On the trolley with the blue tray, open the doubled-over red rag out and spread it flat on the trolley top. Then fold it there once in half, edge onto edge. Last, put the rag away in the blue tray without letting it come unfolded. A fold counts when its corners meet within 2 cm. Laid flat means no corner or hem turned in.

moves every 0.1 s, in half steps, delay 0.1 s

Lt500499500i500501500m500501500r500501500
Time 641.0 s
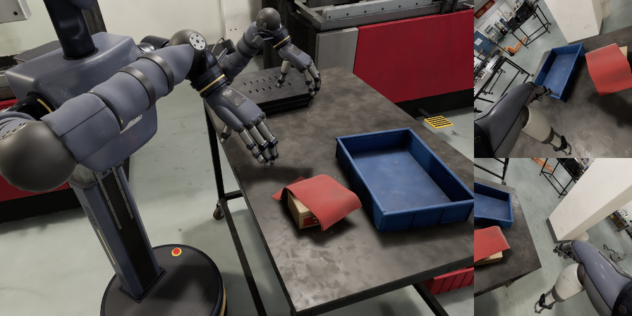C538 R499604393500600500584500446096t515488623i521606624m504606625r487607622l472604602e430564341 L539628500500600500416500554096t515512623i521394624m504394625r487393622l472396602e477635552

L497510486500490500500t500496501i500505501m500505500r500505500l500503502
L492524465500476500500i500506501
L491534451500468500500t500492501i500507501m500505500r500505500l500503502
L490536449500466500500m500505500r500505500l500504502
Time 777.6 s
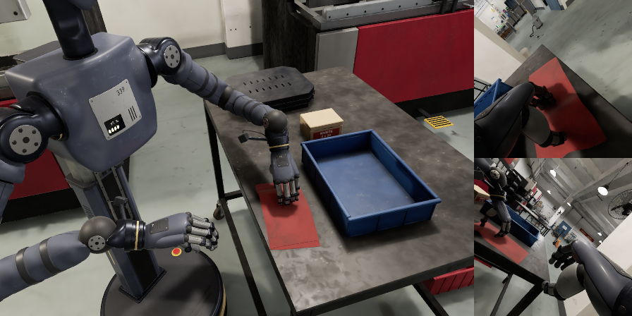C538 R470654374557582508580442517036t515521625i521572625m504572625r488573621l473575609e349640338 L519687442500600500485500599058t514493625i521421625m504418625r488422621l472410609e480650534

Lt501495500i500505500m500505500r500505500
Li500505500m500505500r500505500
Lt500495500i500505500r500505500
Li500505500m500505500r500504500
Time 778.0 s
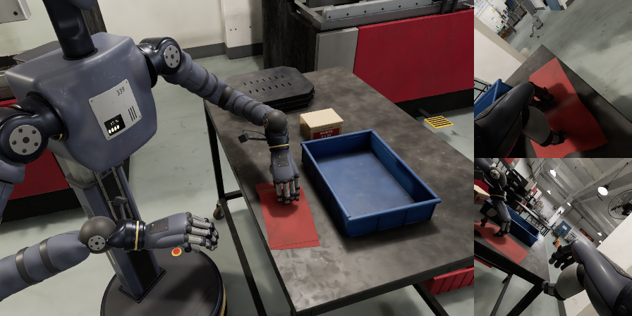C538 R470654374557582508580442517036t515521625i521572625m504572625r488573621l473575609e349640338 L520687442501600500485500599054t515492624i521426626m504420625r488428621l472410609e480650534

Li500506500m500505500r500504500
Lt501494500m500505500r500504500
Li500506500m500505500r500504500
L501510503t501494500i500507500m500505500r500504500
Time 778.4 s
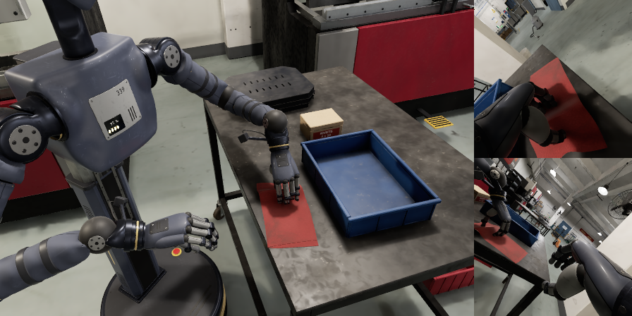C538 R470654374557582508580442517036t515521625i521572625m504572625r488573621l473575609e349640338 L520687442500600500485500599047t514490624i521429626m504425625r488433621l472410609e480650535

Lt501494500m500505500r500504500
Lt500494500i500502499m500505500r500504500
Lt500494500m500505500r500504500
Lt500494500m500505500r500504500
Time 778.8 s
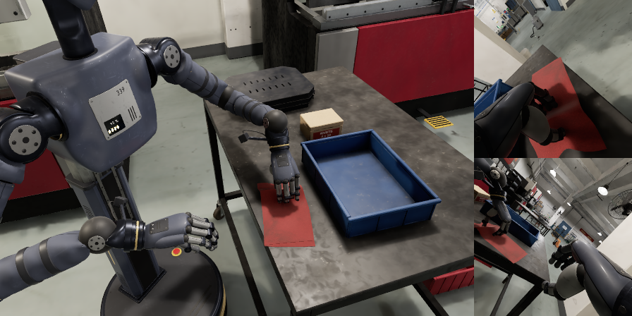C538 R470654374557582508580442517036t515521625i521572625m504572625r488573621l473575609e349640338 L520687442500600500485500599040t515486624i521431626m504431625r488438621l472410609e480650534

L499508502t500494500m500506500r500504500
Lt500493500r500504500
Lm500506500r500504500
Lt501498500i500499500m500506500r500505500
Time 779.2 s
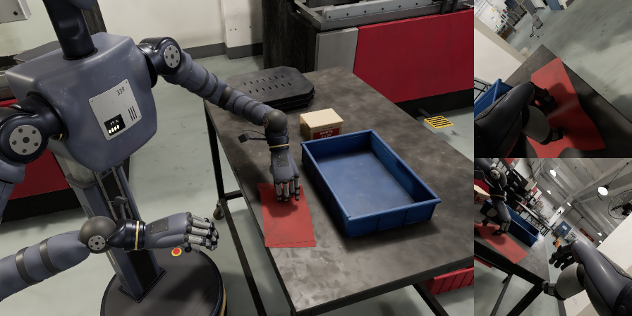C538 R470654374557582508580442517036t515521625i521572625m504572625r488573621l473575609e349640338 L519687442500600500485500599036t514485625i521432625m504435626r488443621l472410609e480650534

Lm500506499r500505500
Lt501492499i500502500m501502499r500495500
Lt502482497i500507498m501503498
Lt502474495i500511498m501504498l501501500
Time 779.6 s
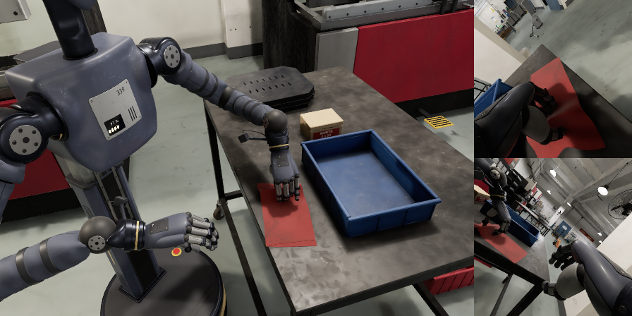C538 R470654374557582508580442517036t515521625i521572625m504572625r488573621l473575609e349640338 L519687442500600500485500599030t515481624i521432625m504439625r488442621l472410609e480650534

L502506501t502475494i500512497m500505498r500499500
Lt502483495i500509498m500505499r500502500
L500504500t501491497i500507498m500505499r500504500l500502500
L499506502i500506499r500504500
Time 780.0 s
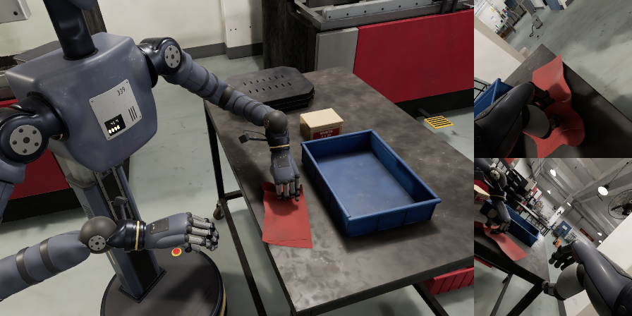C538 R470655374557582508580443517036t515521625i521572625m504572625r488573621l473575609e349640338 L520687442500600500485500599001t516460620i521442623m504445623r488442621l473411609e480650534

Lt501493499i499507499m500504500r500504500
Lt501492498l500501500
Lt501491497i499508498m500505499r500503500l500501500
Lt501490496i500509497m500506498r500503500l500502500
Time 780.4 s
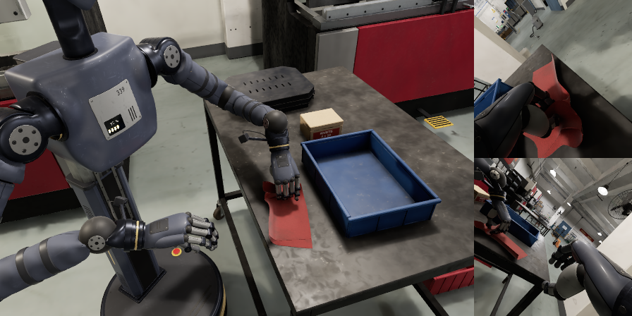C538 R470654374557582508580442517036t515521625i521572625m504572625r488573621l473575609e349640338 L520687442500600500485500599000t516460621i520444624m504446624r488446622l472414609e480650534

hold
Lr500502500
Lt501489496l500501500
L501500498m501506498
L502490494i500509497r500501500l500501500
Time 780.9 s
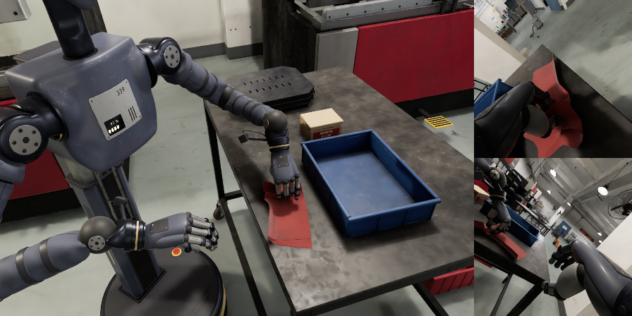C538 R470654374557582508580443517036t515521625i521572625m504572625r488573621l473575609e349640338 L520687442500600500485500599000t516460621i521445624m504447624r488448622l472416609e480650534

L502474490r500502500l500501500
L503460486t501488496i499508497m500507497l500501500
L504454484i499508497l500501500
L503450482l500501500
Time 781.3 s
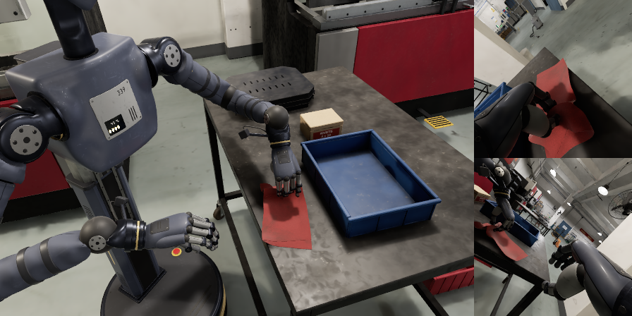C538 R470654374557582508580443517036t515521625i521572625m504572625r488573621l473575609e349640338 L520680440500600500485500599000t516460621i521445624m504447625r488450622l472417609e483649532

L503448482t501487495i499509497m500508497r500501500l500501500
R500500500 L503450482l500501500
L503462486i499510497l500501500
Lt501486495m501508497r500501500l500501500
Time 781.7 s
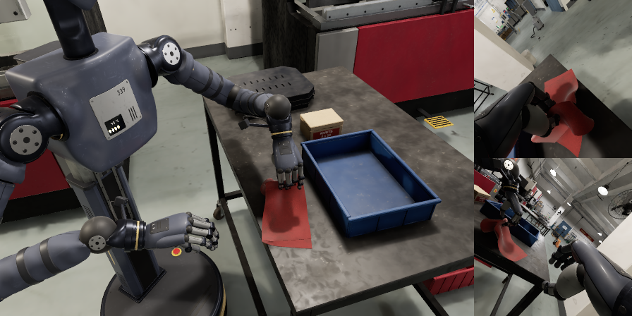C538 R471654374557582508580443517036t515521625i521572625m504572625r488573621l473575609e349640338 L521669436500600500485500599000t516460622i520446624m503448625r488451622l472418609e488647528

Li500510496l500501500
Lt502485495i500511496r500502500l500501500
Lt502484494m501509496l500501500
Ll500501500
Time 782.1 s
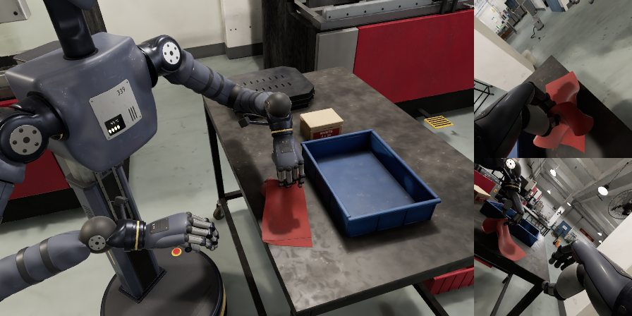C538 R470654374557582508580443517036t515521625i521572625m504572625r488573621l473575609e349640338 L521669436500600500485500599000t516461622i521446625m503449626r488453622l472420609e488647528

Ll500501500
Lt501483493i499512495l500501500
Ll500502500
Lm502509496
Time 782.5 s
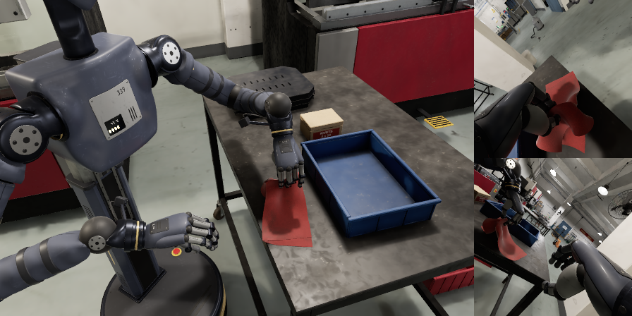C538 R470654374557582508580443517036t515521625i521572625m504572625r488573621l473575609e349640338 L521669436500600500485500599000t516461622i520446625m503449626r488453622l472421609e488647528

hold
Ll500502500
hold
hold
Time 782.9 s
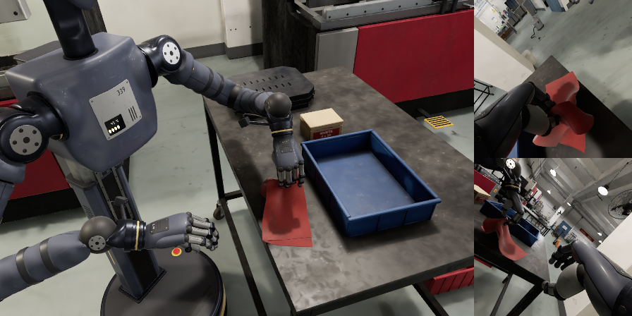C538 R470654374557582508580443517036t515521625i521572625m504572625r488573621l473575609e349640338 L521669436500600500485500599000t516461623i520446625m504449627r488453622l472423609e488647528

Ll500502500
hold
hold
Ll500502500
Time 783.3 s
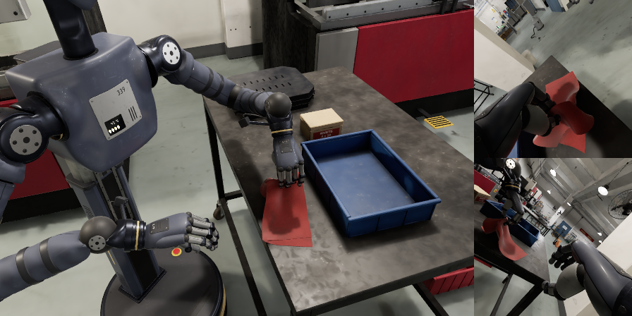C538 R470654374557582508580443517036t515521625i521572625m504572625r488573621l473575609e349640338 L521669436500600500485500599000t516461623i520446625m504449627r488453622l472425609e488647528

L495500502
L479508505
L467516509l501502500
L462522511
L464526510499498502500
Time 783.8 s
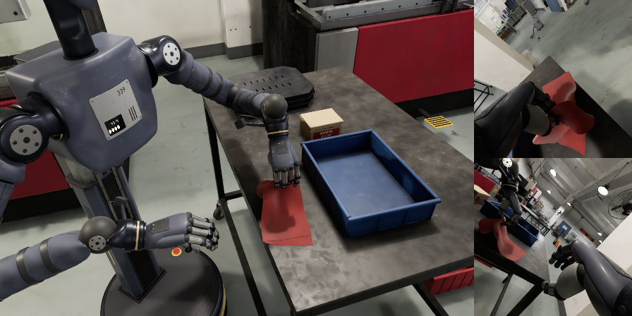C538 R470654374557582508580443517036t515521625i521572625m504572625r488573621l473575609e349640338 L516672437500600500485500599000t516461623i520446625m504449627r488453622l472427609e485648531

L471534508l500501500
L477532504
L489518502
L496504500l500501500
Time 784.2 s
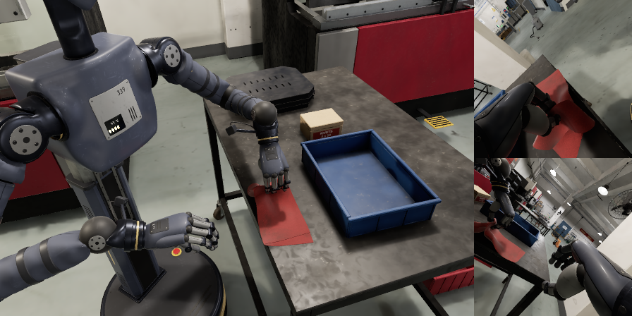C538 R470654374557582508580443517036t515521625i521572625m504572625r488573621l473575609e349640338 L510678439499600500485500599000t516461623i520446625m504449627r488453622l473428609e481649534

hold
hold
L497516501m501509495r500499500l500501500
L494532504501502498500t500491497i500505498m500502497r499494500
L495534502t499504501i501494500m500490500r499487500l500502500
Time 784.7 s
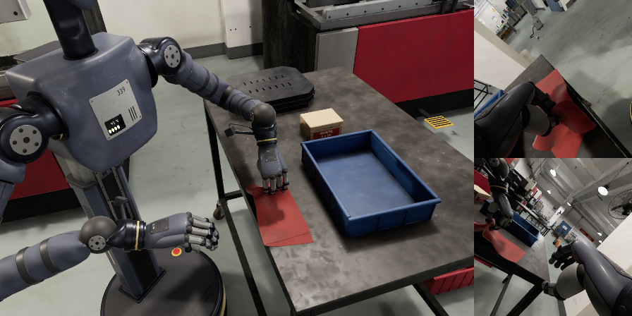C538 R470654374557582508580443517036t515521625i521572625m504572625r488573621l473575609e349640338 L510680439499600500485500599000t516461623i520446625m504449627r488453622l472430609e479650535

L499526502t499511502i501489501m500488500r500484501l500502500
L500520500t499513502i501488500m500487499r500490500
L500514500t499509501i500492500r501492500
L500508500t500503500i500498500m500497499
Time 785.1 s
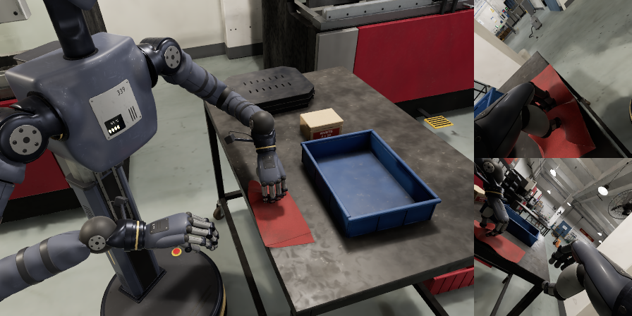C538 R470654374557582508580443517036t515521625i521572625m504572625r488573621l473575609e349640338 L509686439500600500485500599020t515471624i521435625m504436626r487438622l472432609e478651535

Lr500497500
hold
hold
hold
L500504500497498501500
